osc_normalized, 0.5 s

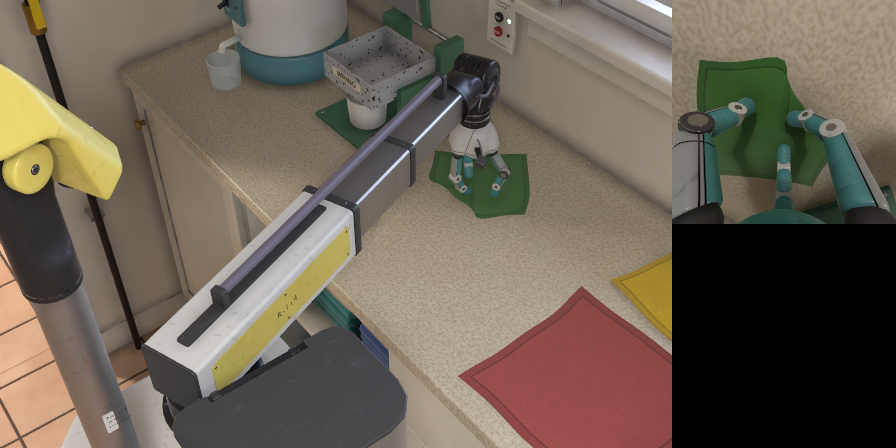R 293 -689 925, -7 4 -100, 88 47 -4, 52, tips 0 -45 147, 11 6 147, -38 22 147. Camera -737 270 2114, 63 -39 -67, -57 -82 -6

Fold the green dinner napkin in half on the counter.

[0.084, -0.109, -0.005, -0.056, -0.105, 0.000, 0.27, 0.000, 0.000, 0.000, 0.000, 0.000, 0.000, 0.000, 0.000, 0.000]
